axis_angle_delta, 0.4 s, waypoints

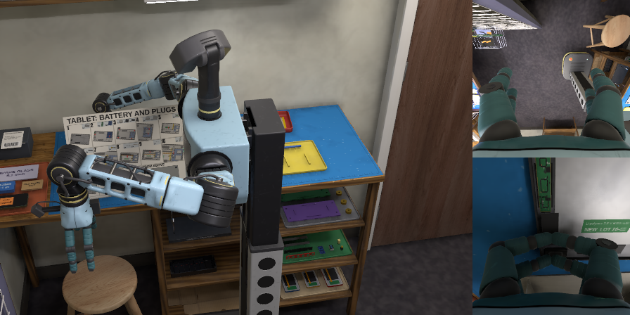R 392 -568 853, 0 6 -100, -100 -2 0, 0, tips 19 -5 109, 19 7 109, -19 6 108, -19 -6 109. L 387 410 1289, 0 0 -100, 0 -100 0, 112, tips 19 66 131, 19 -66 131, -19 -66 131, -19 66 131. Base. Camera 207 1409 2227, -13 -80 -59, -99 16 1

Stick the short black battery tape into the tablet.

right position: -1.3 -0.3 1.2; rotation: 0.14 -0.03 -0.99 5.3; gripper: 0.0; thumb: 0.0 -0.5 0.0; index: 0.0 0.4 0.0; middle: 0.0 0.5 0.0; ring: 0.0 -0.4 0.0
left position: 0.1 0.0 0.0
base: 0.0 0.0 0.0
